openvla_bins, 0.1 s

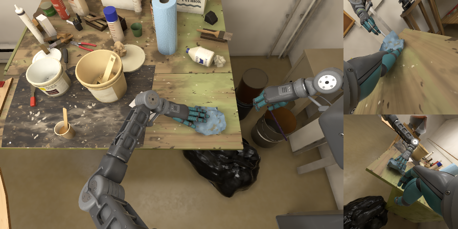R 360 -27 787, -5 37 93, -100 -9 -2, 34, tips 15 22 124, 24 71 125, 6 71 126, -10 40 66. L 49 30 910, 20 35 91, -98 2 21, 35, tips 56 -104 74, 27 -149 90, 5 -160 93, -17 -147 95. Base. Camera 1587, -4 -46 -89

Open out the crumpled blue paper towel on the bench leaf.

128 128 128 128 128 128 90 128 128 128 128 128 128 128 128 128 128 128 128 128 128 128 128 128 128 54 128 128 128 128 129 128 128 129 129 128 128 128 128 128 128
